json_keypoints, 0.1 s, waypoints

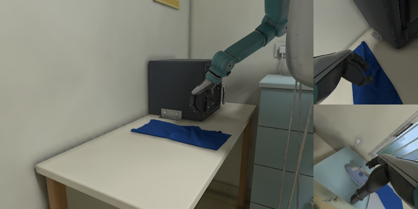R 403 76 1275, 0 0 -100, 100 0 0, 96, tips 15 -12 123, 21 106 124, 4 106 125. L 142 481 847, 1 -14 -99, 10 -99 14, 24, tips 15 -28 124, 21 -66 125, 4 -66 125. Camera -757 176 1091, 84 50 -23, 51 -86 -1
{"right": {"points": [402.4, 76.2, 1395.0, 344.7, 76.1, 1274.8, 460.7, 76.2, 1275.1], "thumb": [15.0, -12.0, 123.1], "index": [21.2, 105.6, 124.3], "middle": [4.0, 106.3, 125.3]}, "left": {"points": [140.4, 497.7, 966.3, 144.2, 459.7, 850.4, 139.9, 502.6, 844.4], "thumb": [15.3, -27.6, 124.5], "index": [21.4, -66.3, 124.9], "middle": [4.1, -66.0, 125.3]}}

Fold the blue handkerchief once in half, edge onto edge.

{"right": {"points": [402.5, 76.2, 1394.2, 344.5, 76.3, 1274.2, 460.5, 76.2, 1274.2]}, "left": {"points": [142.1, 459.6, 937.8, 149.6, 427.4, 820.4, 140.1, 469.8, 816.3], "thumb": [15.4, -26.8, 124.3], "middle": [4.1, -66.0, 124.8]}}
